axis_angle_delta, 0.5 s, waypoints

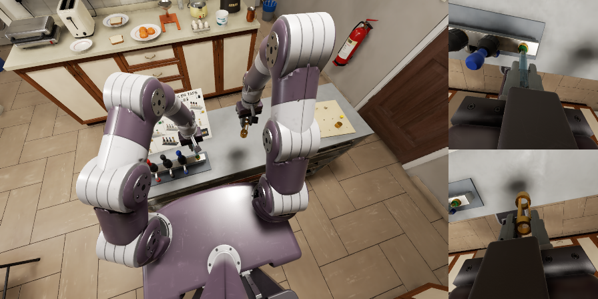R 413 -235 1107, 0 0 -100, 0 -100 0, 27. L 407 17 1014, 0 0 -100, 1 -100 0, 15. Base. Camera 5 -19 1713, 45 -12 -89, -27 -96 0

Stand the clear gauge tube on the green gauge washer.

right position: 0.0 0.1 0.0; rotation: -0.96 -0.28 -0.02 0.3; gripper: 2.1
left position: -0.2 0.1 -0.6; rotation: 0.54 -0.02 -0.84 0.4; gripper: 1.3
base: 0.0 0.0 0.0
